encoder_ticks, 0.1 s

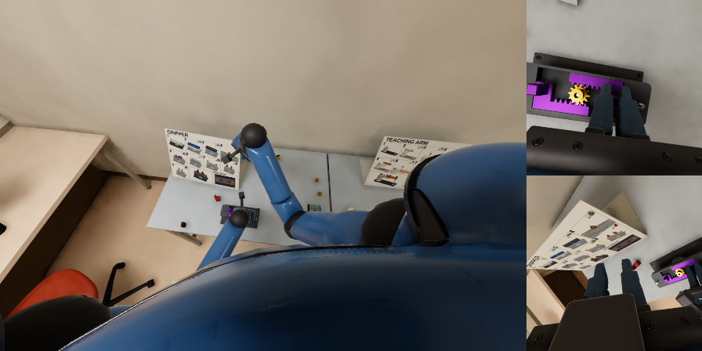R joints -20 15 120 0 -107 74, 538 -50 367, 44 16 -88, -70 -55 -45, 21. L joints -42 -10 98 -9 -64 -159, 387 -17 92, 41 -17 -90, -39 -92 0, 11. Torso joints 839. Base. Head -16 60. Camera 94 -18 948, 48 -13 -87, -27 -96 0
1821,2224,3413,2046,827,2886,21,1569,1936,3164,1941,1322,244,11,839,0,0,2048,1870,2733

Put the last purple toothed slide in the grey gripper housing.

1822,2225,3411,2047,827,2886,21,1570,1938,3158,1941,1326,244,0,839,0,0,2048,1870,2733
